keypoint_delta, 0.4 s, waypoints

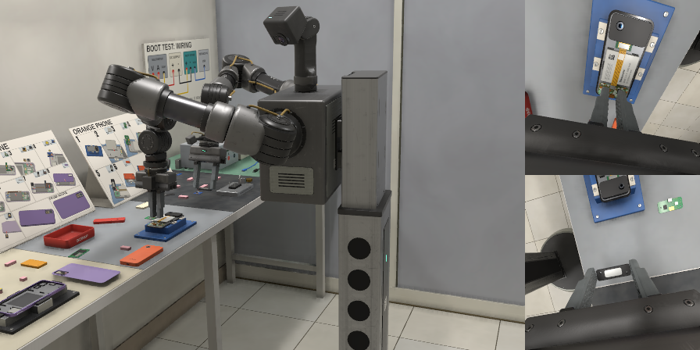R -199 501 1882, -14 94 -30, -91 0 42, 51. L -321 530 1691, -4 100 -8, 91 0 -41, 12. Base. Camera 1396, -1 24 97, 100 3 0

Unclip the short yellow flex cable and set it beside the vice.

R500501501485498504514498491 L499515499502500502502500502 B500500500
